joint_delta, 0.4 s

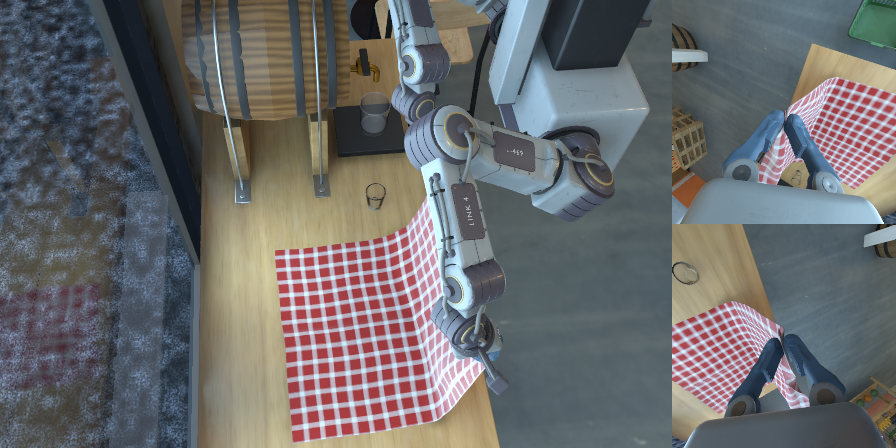R joints 119 3 74 116 52 -42 -60, 192 6 343, -41 0 -91, -91 0 41, 2. L joints 120 -9 -73 122 -52 -41 -119, 192 422 344, -41 0 -91, 91 1 -41, 2. Torso joints 710. Base. Camera 477 789 1391, -5 -52 -85, -100 9 0

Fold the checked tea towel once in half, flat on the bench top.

R303443413521422613527498 L302556594524581627479498
